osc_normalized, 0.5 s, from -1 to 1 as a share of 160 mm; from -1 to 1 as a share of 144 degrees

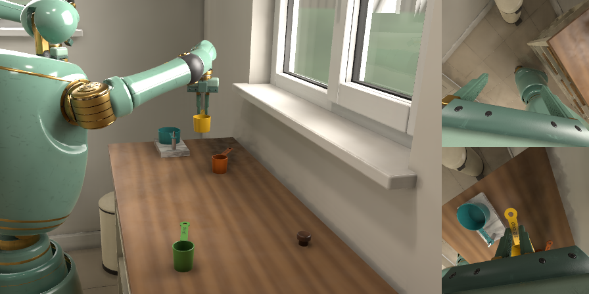R 667 -149 153, 0 0 -100, 61 -79 0, 15. L 366 303 246, 0 0 -100, 0 -100 0, 110. Base. Camera -610 -1194 541, 76 57 -30, 61 -79 3

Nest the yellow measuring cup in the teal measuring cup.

[-0.072, 0.051, 0.034, -0.002, 0.000, -0.143, 0.83, 0.000, 0.000, 0.000, 0.000, 0.000, 0.000, -1.00, 0.000, 0.000, 0.000]
